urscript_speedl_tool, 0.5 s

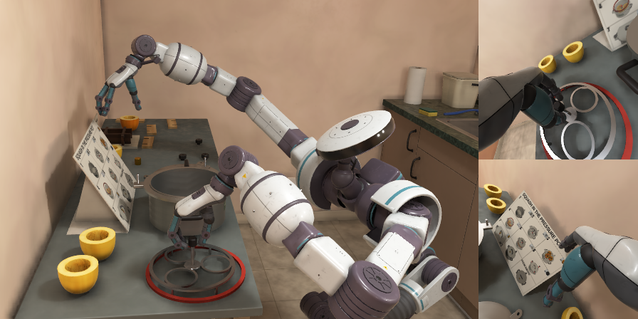R -428 452 1746, 0 100 0, -76 0 -65, 119, tips 21 -14 152, 30 130 154, 6 130 155. L -103 655 1138, 0 100 0, 96 0 27, 30, tips 22 -33 153, 34 -83 155, 9 -84 154. Base. Camera 762, 1 34 94, 100 -4 0

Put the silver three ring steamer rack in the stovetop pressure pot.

speedl(in_tool([0.000, 0.000, 0.000, 0.00, 0.00, 0.00]), a=5) # right
rq_move(0) # right
set_thumb([0.000, 0.000, 0.000]) # right
set_index([0.000, 0.000, 0.000]) # right
set_middle([0.000, 0.000, 0.000]) # right
speedl(in_tool([0.000, 0.000, 0.000, 0.00, 0.00, 0.00]), a=5) # left
rq_move(224) # left
set_thumb([-0.002, -0.008, 0.000]) # left
set_index([0.000, 0.015, 0.000]) # left
set_middle([0.000, 0.015, 0.000]) # left
set_base([0.000, 0.000, 0.000])
